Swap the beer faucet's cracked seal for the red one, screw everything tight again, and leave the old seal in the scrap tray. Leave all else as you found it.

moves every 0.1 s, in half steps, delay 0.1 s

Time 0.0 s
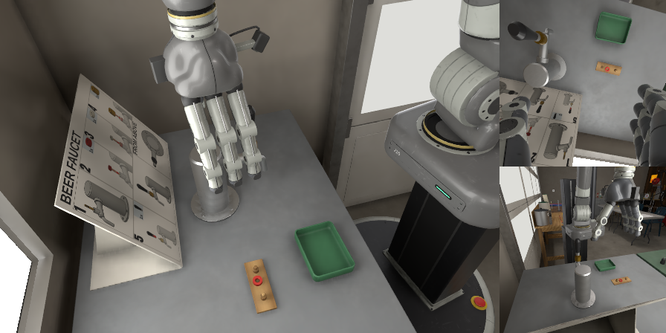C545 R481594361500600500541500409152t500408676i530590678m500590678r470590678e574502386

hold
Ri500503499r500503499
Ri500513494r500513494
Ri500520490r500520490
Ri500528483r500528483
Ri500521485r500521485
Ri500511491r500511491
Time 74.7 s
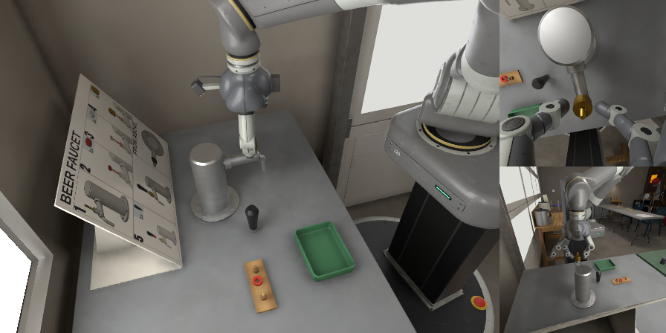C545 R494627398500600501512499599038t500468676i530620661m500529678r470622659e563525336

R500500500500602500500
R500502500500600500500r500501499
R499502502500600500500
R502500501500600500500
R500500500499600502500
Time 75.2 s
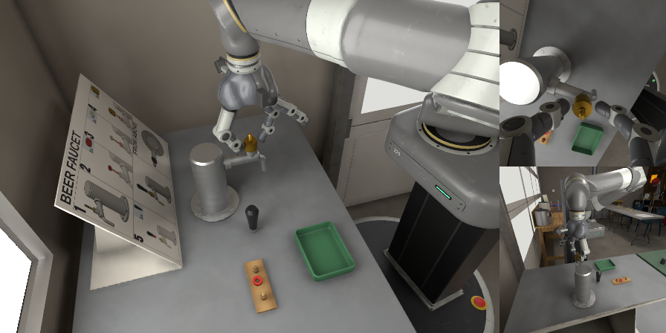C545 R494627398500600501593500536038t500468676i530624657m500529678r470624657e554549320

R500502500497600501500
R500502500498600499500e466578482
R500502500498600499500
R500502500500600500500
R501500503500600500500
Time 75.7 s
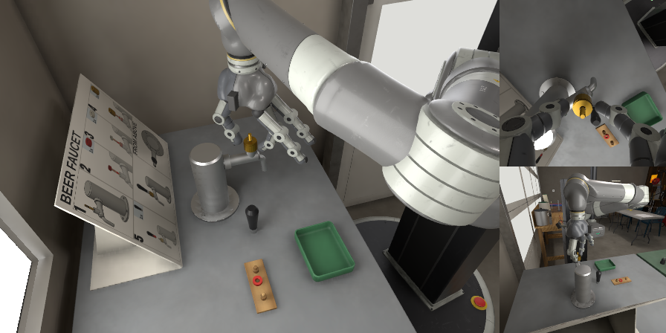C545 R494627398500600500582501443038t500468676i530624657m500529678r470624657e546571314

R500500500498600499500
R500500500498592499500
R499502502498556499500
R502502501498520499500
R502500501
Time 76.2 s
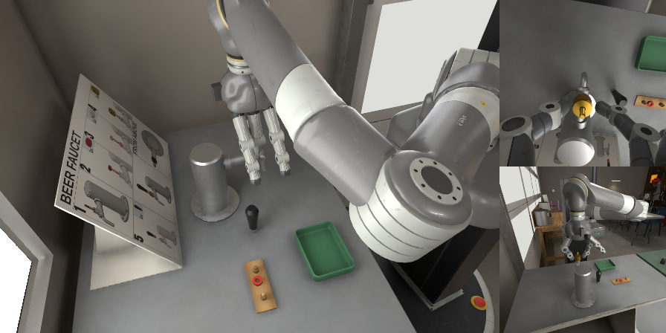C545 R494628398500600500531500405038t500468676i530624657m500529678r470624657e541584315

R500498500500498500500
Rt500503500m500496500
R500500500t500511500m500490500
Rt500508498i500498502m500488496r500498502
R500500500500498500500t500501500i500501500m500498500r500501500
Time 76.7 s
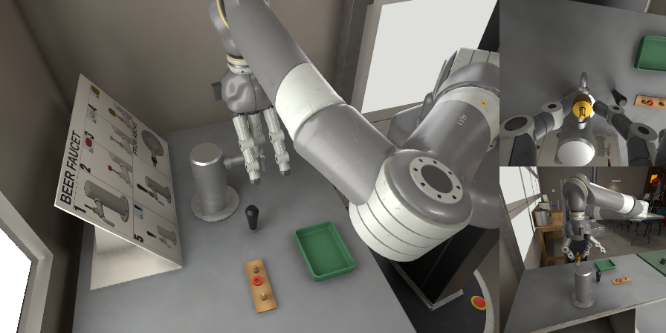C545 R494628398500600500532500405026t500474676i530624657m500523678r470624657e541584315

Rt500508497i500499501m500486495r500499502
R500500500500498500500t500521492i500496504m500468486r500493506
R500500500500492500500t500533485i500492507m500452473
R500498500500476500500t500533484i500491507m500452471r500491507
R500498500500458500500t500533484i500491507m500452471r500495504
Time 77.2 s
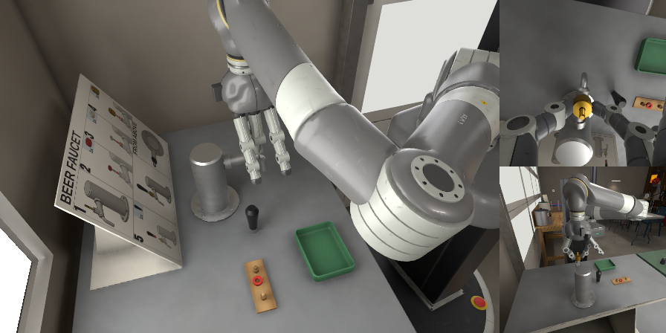C545 R494628398500600500541500409022t500475675i530617664m500521677r470613667e542582315

R500498500500430500500i500493505m500453472r500497502
R500498500500408500500t500532485i500493505r500498501
R500498500500400500500
R500496500502398501500i500495503r500496502
R500496500501398503500t500531485i500498501r500495503
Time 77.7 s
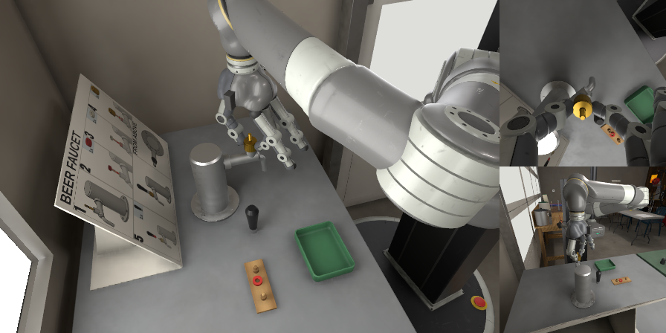C545 R494628398501600500591499459022t500476675i530608670m500521677r470608670e546568315

R499496502499396502500i500499501r500494503
R499496502500398500500i500497501m500453473r500494503e529426522
R499496502502398501500
R499496502502398501500i500499501r500495502
R499496502499398502500i500496502r500495502
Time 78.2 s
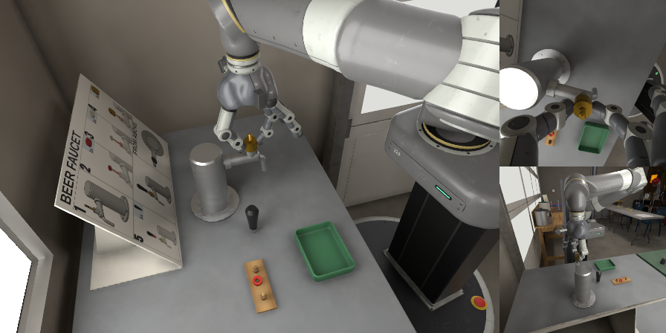C545 R494628398501600500578499562022t500476675i530604672m500521677r470600674e556543323

R499496502499398502500
R499496502502398501500t500531486i500500499m500454473r500497501
R497496501502398501500i500499500
R497496501500398500500i500497501
R499496502499398502500e525438567
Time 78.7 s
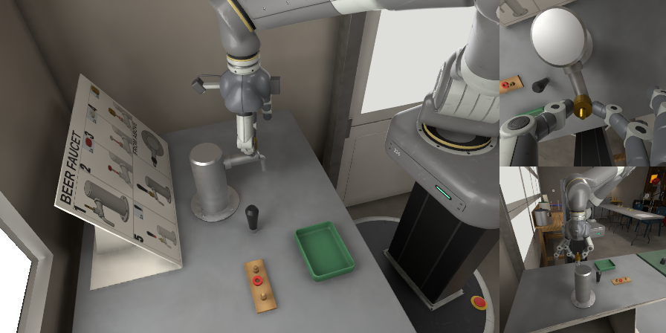C545 R494628398501600501491500600022t500476675i530600674m500521677r470595676e564523338

R497496501499400502500t500530486i500495502
R498496499500398500500
R498494499500406500500
R498496499500442500500
Rm500455474
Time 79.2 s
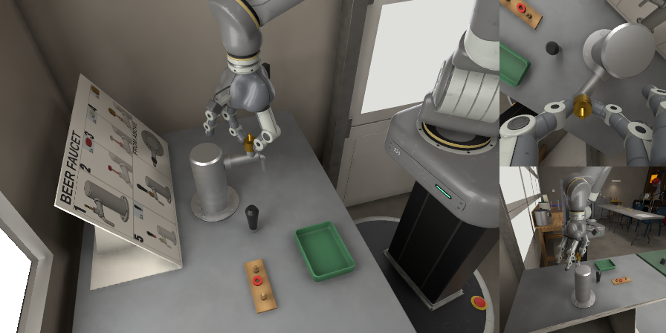C545 R494627398500600500420500560022t500476675i530595676m500521677r470594676e570511356

R498496499500498500500
hold
hold
Rt500523490m500465482
R498496499498504499500t500508498m500487496
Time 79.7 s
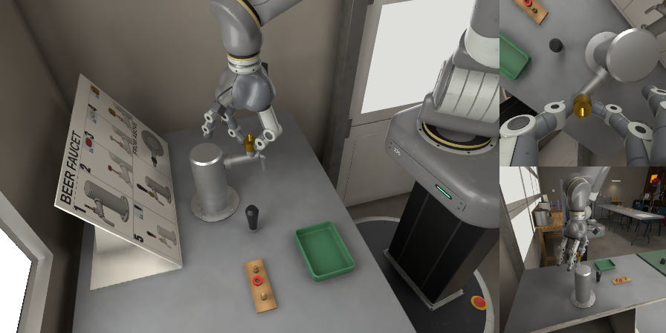C545 R494627398500600500419499558022t500476675i530595676m500521677r470594676e570510356

R498496499498506499500t500499500m500501500
R498496499500510500500t500498500m500502500
R500498500500530500500t500498499m500503499
R500500500501552498500t500498499m500503500
R502502501501576498500m500503500e483540439
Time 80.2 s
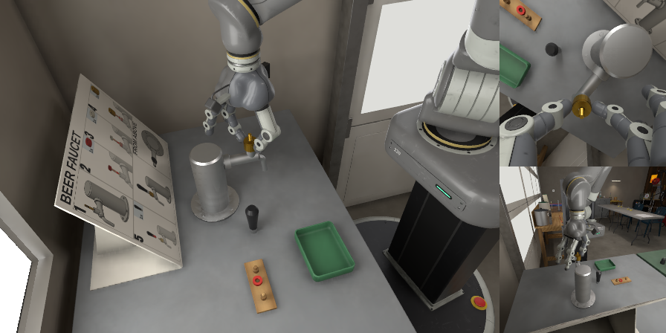C545 R494627398500600500434500575030t500471675i530595676m500524677r470594676e569513352

R503502499500594500500t500498500
R503500499500602500500t500499500i500510495m500503500r500510495
R500500500500602500500t500499501i500519489r500520489
R500502500499600502500t500499501i500520488m500502501r500520489
R500502500499600502500t500499501i500518488m500502501r500518488e469572439
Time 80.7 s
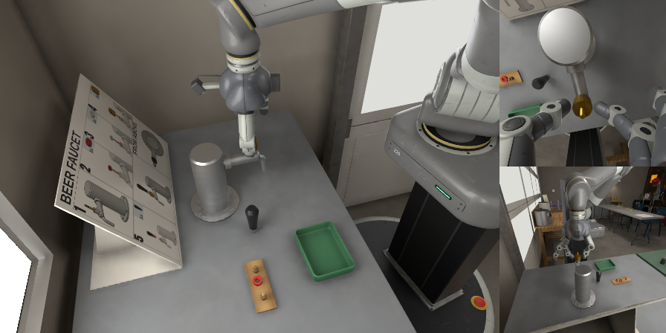C545 R494627398500600501512499599034t500470675i530608669m500528677r470608669e564525336

R502500501498600499500i500511492r500511491
R500500500498600499500i500508494r500507494
R500502500500602500500r500504496
R502502501500600500500r500503498
R500502500500600500500i500501499
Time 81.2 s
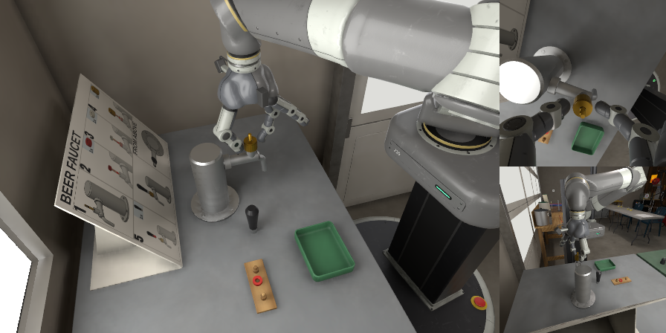C545 R494627398500600500593500536037t500469676i530624657m500529678r470624658e554550319

R499500502498600499500
R500500500498600499500
R502502501500600500500
R502502501500600500500
R500500500498600499500
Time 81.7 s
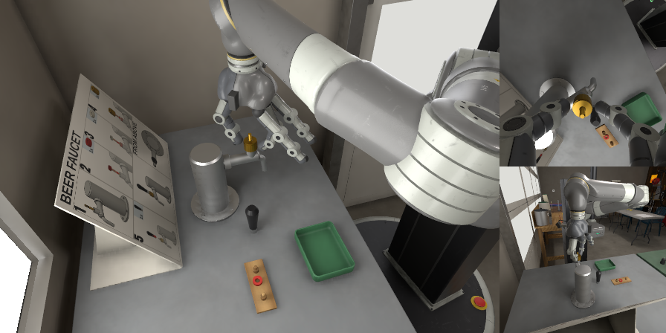C545 R494627398500600501583501444037t500469676i530625657m500529678r470625657e546571314

R499500502498600499500
R499502502500594500500
R500502500500558500500
R500500500
hold
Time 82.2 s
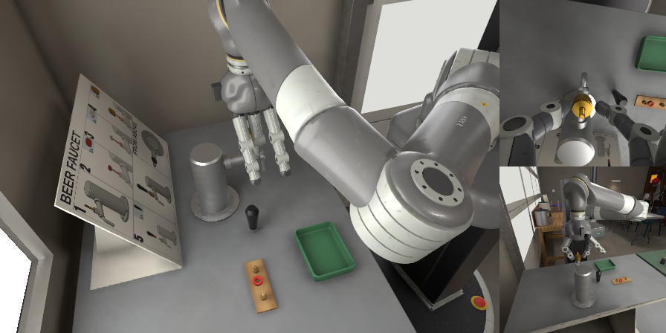C545 R494627398500600501531500405037t500469676i530625657m500529678r470625657e541584315

hold
Rt500504500m500495500
Rt500505500
Rt500505500m500495500
R500500500499498502500t500505500m500495500
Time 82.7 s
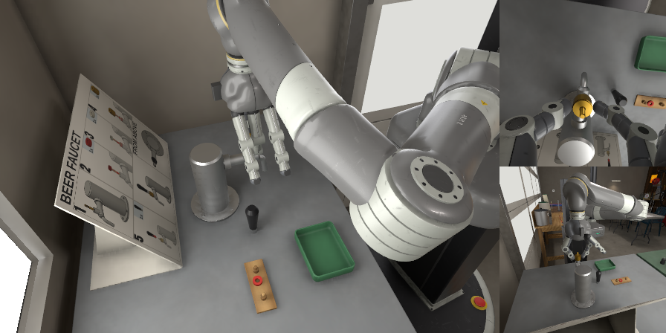C545 R494627398500600500532500405029t500472676i530625657m500525678r470625657e541584315

R500500500499496502500t500502500m500494500
R502500501500492500500t500512496i500497503m500481493r500498501
R500500500501478498500t500524490i500493506m500464482r500495504
R500500500500458500500t500530485i500493506m500456474r500493506
R502498501500430500500t500527487i500492506m500459477r500492506
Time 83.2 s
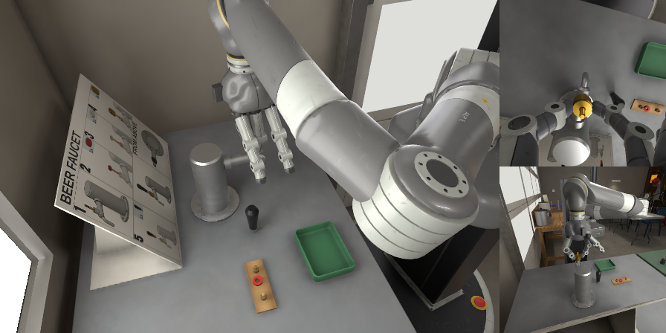C545 R494627398500600500544500410023t500476675i530620661m500522678r470621660e542582315

R502498501500408500500t500528488i500492506m500459478r500492506
R502496501500398500500i500492506r500492506
R502496501500398500500i500492505m500458478r500492505e525430508
R502496501502398501500i500492505r500492505
R502496501502398501500i500493504m500459478r500492505
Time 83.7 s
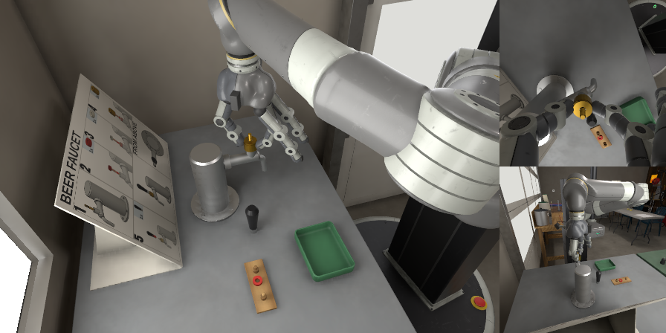C545 R494627398501600500599499489022t500476675i530607670m500521678r470607670e549560316

R501496503500398500500t500527488i500492504r500492505
R499496502500398500500r500492504
R499496502502398501500i500494503m500460479
R499496502501398503500i500494503r500496502
R499496502499400502500r500496501
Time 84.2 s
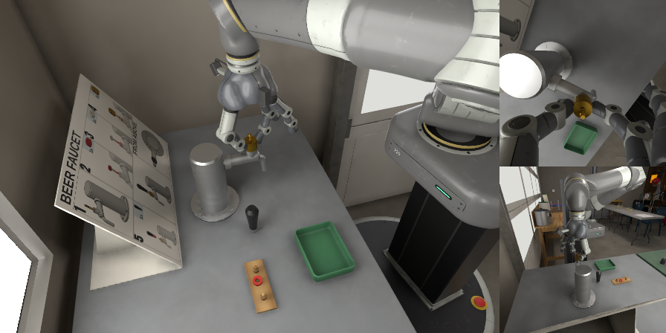C545 R494627398501600500572499570022t500476675i530598675m500521678r470598675e556543323

R499496502500398500500
R499494502502398501500
R499494502500400500500
R497494501500400500500
R497494501499398502500e528444570
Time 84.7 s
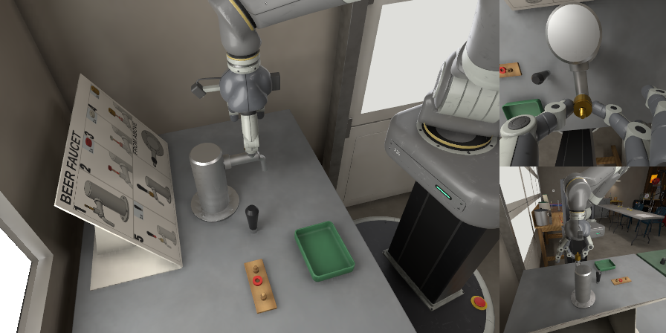C545 R494627398501600501473500596022t500476675i530595676m500521678r470594676e566519342

R497494501499398502500
R497494501500406500500
R498496499500442500500
R500500500500480500500
hold
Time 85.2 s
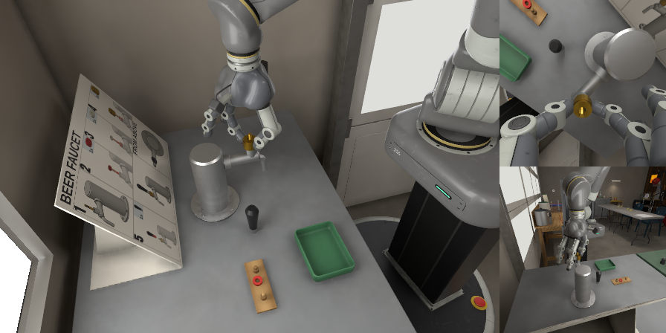C545 R494626398500600500419499558022t500476675i530595676m500521678r470594676e570510357

R500500500
R500498500
R500492500
R500482500
R500470500
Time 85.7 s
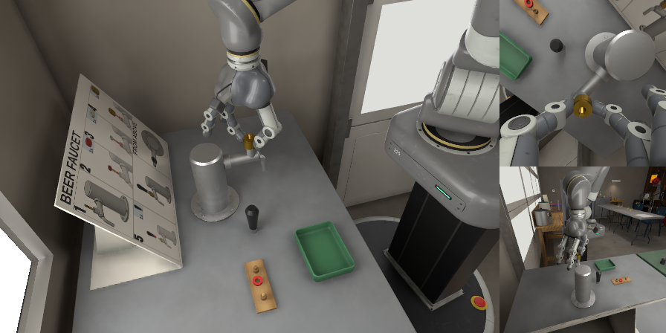C545 R494625398500600500419499558022t500476675i530595676m500521678r470594676e571510357

R500462500
R500458500
R501462498
R501468498
R500478500
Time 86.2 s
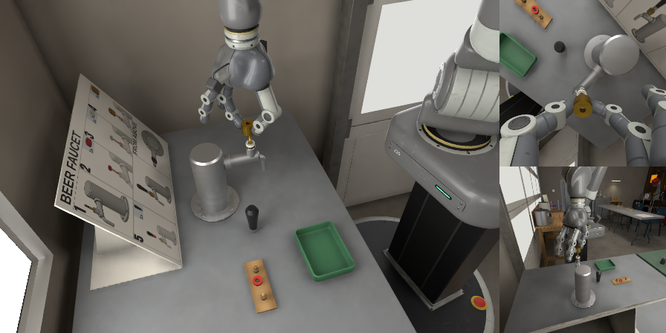C545 R494615398499600500419499559022t500476675i530595676m500521678r470594676e576507359

R500490500
R500496500
hold
hold
R508498514500504500500e499502497
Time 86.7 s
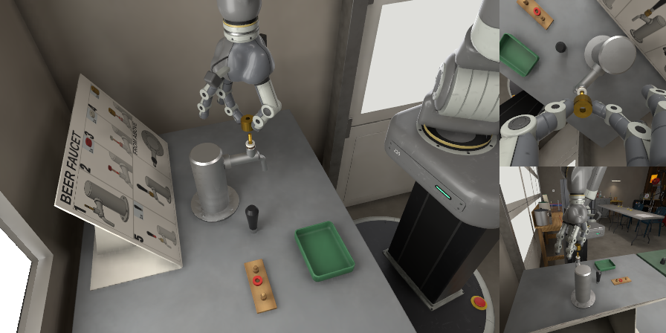C545 R494613398500600500419500559022t500476675i530595676m500521678r470594676e578507360

R515500530500510500500
R521514543500514500500
R524532549500516500500
R522556548500520500500
R520578545500522500500
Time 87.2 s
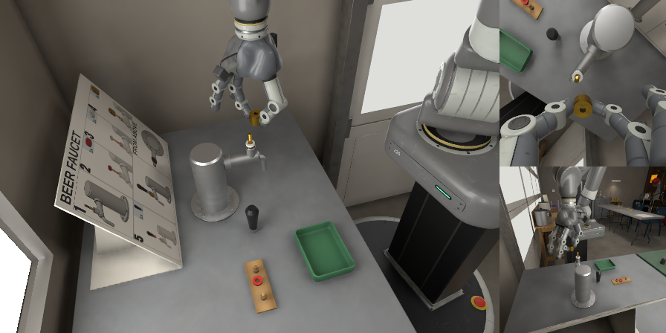C545 R499620409500600500428500570022t500476675i530595676m500521678r470594676e574508361

R519590542500522500500
R519594542502522501500
R519594539502522501500e427534494
R518594536502522501500e424538499
R515592533502520501500e428536508
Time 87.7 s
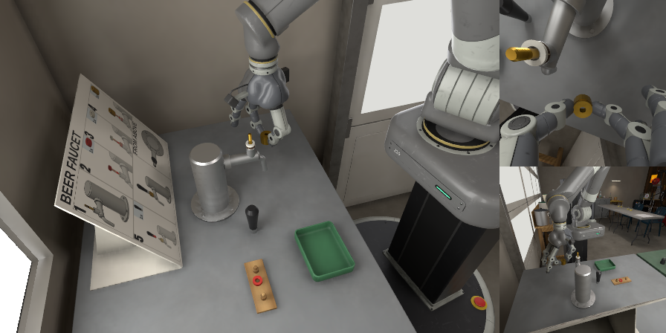C545 R504643419501600500443501582022t500476675i530595676m500521678r470594676e558514360

R513584529501516503500e433536514
R509572520501510503500
R505560510502506501500
R502544504
R502530501
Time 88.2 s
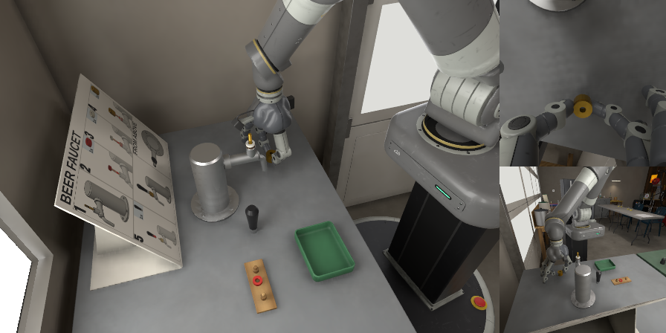C545 R506663425501600500452500588022t500476675i530595676m500521678r470594676e541524363

R501516498
R501508498
hold
hold
Rt500514495m500478491
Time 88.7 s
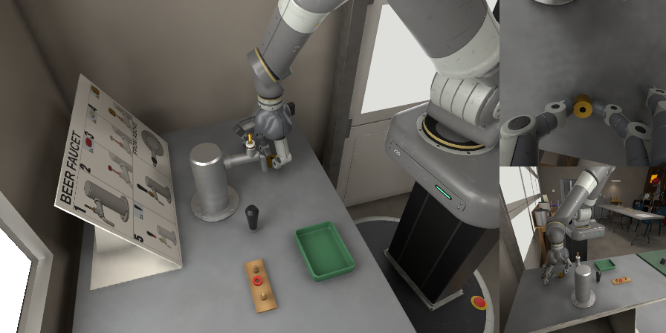C545 R506667425500600501452500588022t500476675i530595676m500521678r470594676e538526364

Rt500499500m500499500
Rt500498500m500501500
Rt500497500m500502500
Rt500497500m500503500
R500498500t500492500i500509496m500508500r500509496
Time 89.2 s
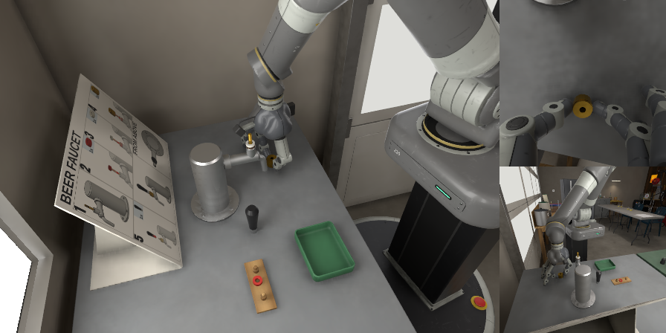C545 R507667424500600500452500588029t500473675i530595676m500525678r470594676e538526364

R500488500i500517491m500509500r500519490
R500474500i500521487m500506500
R500462500i500518487r500519488
R500456500i500512491r500512491
R498460499i500508493r500509492
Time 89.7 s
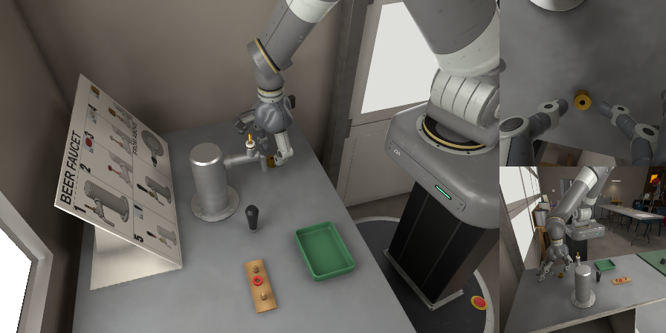C545 R507659425500600501452500588043t500466675i530620661m500532678r470620661e543522363

R498470499i500505496r500504496
R500484500r500505496
Ri500504496r500508493
Rt500500501i500502498r500505496
Rr500503497
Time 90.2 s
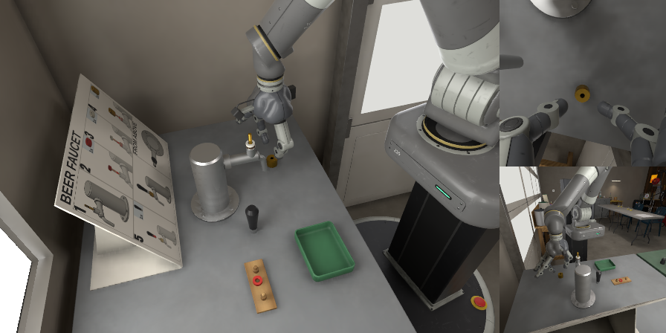C545 R506655425500600500452500588044t500465675i530623659m500532678r470624658e546520363

Ri500503497
Rt500492503m500508502
Rt500473506m500527505
Rt500455503m500543503
Rt500451497m500546498
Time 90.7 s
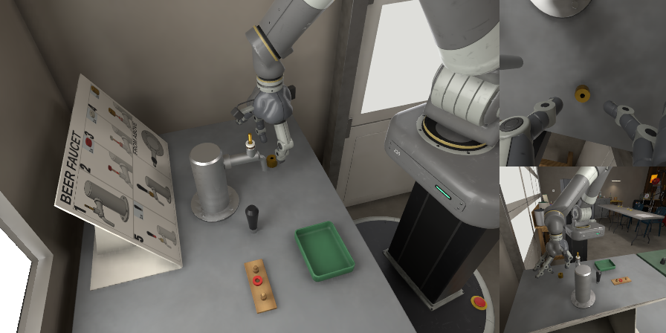C545 R507655425500600500452500588091t500443682i530622659m500558683r470625657e546520363

Rt500466495m500533495
Rt500480495
Rt500491497
hold
R498496499t500503499i500503498m500496500
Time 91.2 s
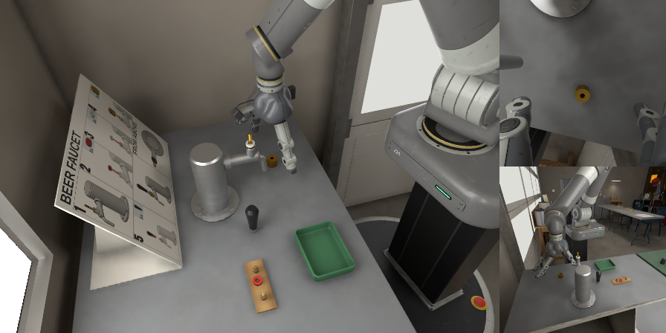C545 R507655425500600500452500588152t500408677i530622659m500590678r470625657e546520363

R496482495499498502500t500511499m500488499
R495466490499496502500
R492446481500494500500t500510499m500490499e543480484
R487432471501492498500t500508500m500489500e553478478
R479424457500490500500t500508500m500487500e561476480
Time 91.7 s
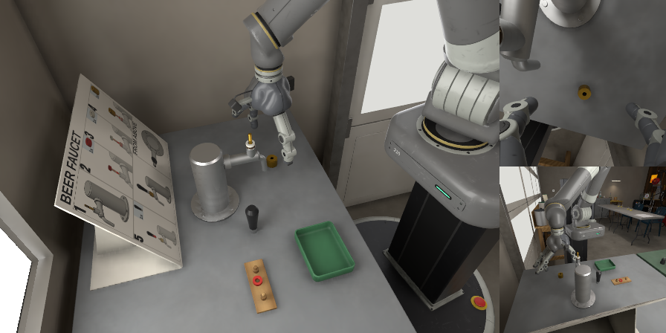C545 R504644420500600501448499586129t500422676i530624657m500574678r470625657e556515360

R474422450498488499500t500507500m500488500
R471424443499488497500t500507499m500488500
R470428438501488498500t500507499m500488500
R471434439500490500500t500507499m500488500
R475440445498490499500t500508500m500488500
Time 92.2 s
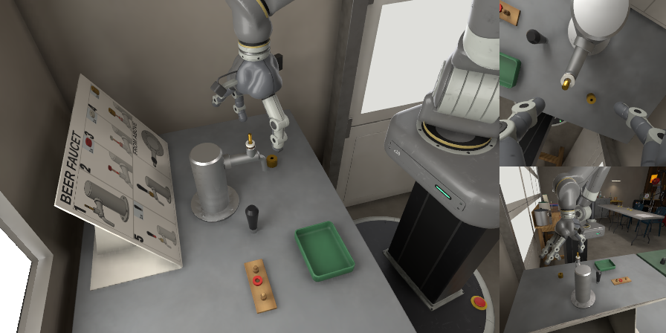C545 R497623405499600501440499580099t500432676i530625657m500555678r470625657e571510356

R478454459t500509500m500488494
R485468470499496497500t500510500m500488489
R493484484t500510500m500487483
R496494495t500510500m500489488
Rt500510499m500490493
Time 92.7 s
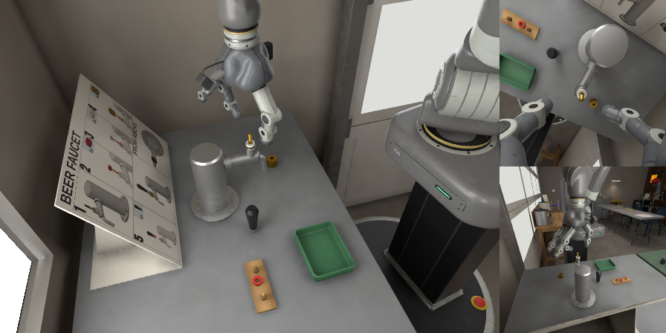C545 R494616398500600501437500577065t500445676i530625657m500534662r470625657e574510355

R500500500t500512492m500490498
Rt500512488m500494500
Rt500512484m500496500
Rt500511488
R500500500500498500500t500509493
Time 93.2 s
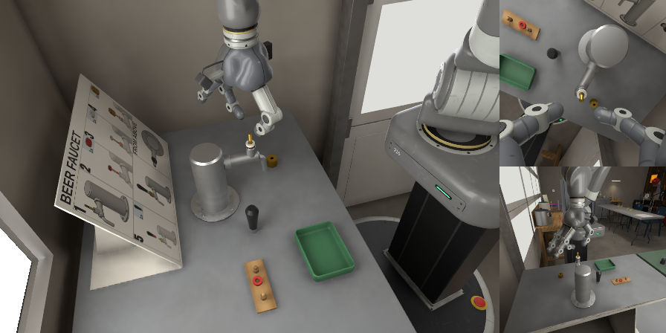C545 R494616398500600500437500577037t500464660i530625657m500525660r470625657e574510355

Rt500507498
Rt500505500
R500502500t500505501
R500508500
R500518500
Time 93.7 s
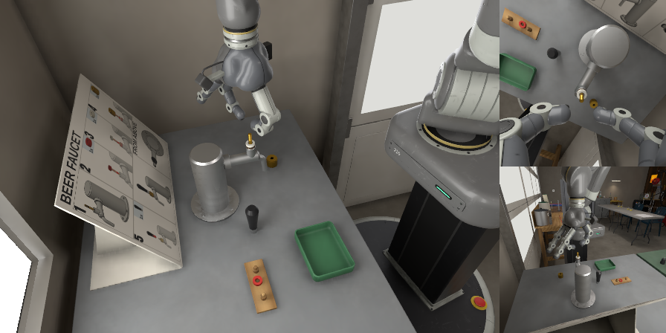C545 R494617398500600500436500577028t500473658i530625657m500525660r470625657e574510355

R500530500
R500538500e482512487
R500538500e482512487
R500536500e484508492
R502528501e489506496
